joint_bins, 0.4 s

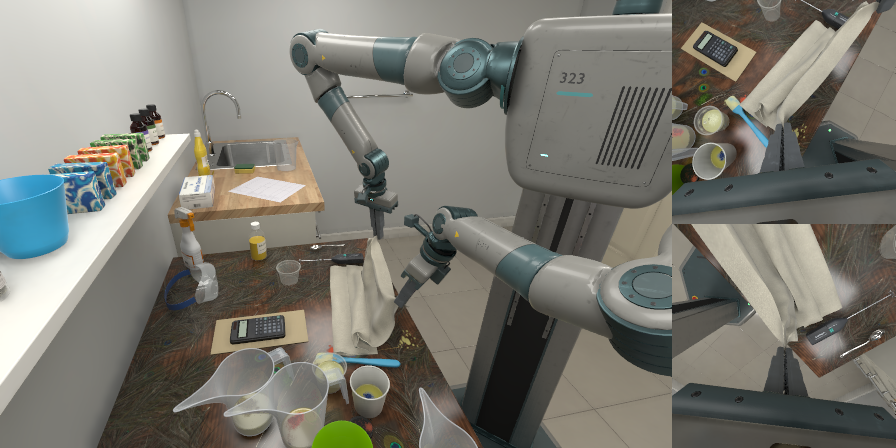R joints 25 100 -124 138 7 -39 83, -40 -480 948, -21 2 -98, -6 -100 0, 3. L joints 61 -15 -114 106 46 -66 37, 221 -278 949, -4 -37 -93, -99 11 0, 3. Torso joints 932. Camera 862 -38 1508, -73 -50 -46, -56 83 0

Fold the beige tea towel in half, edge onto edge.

117 147 149 131 157 145 98 0 134 131 137 134 133 129 127 10 128
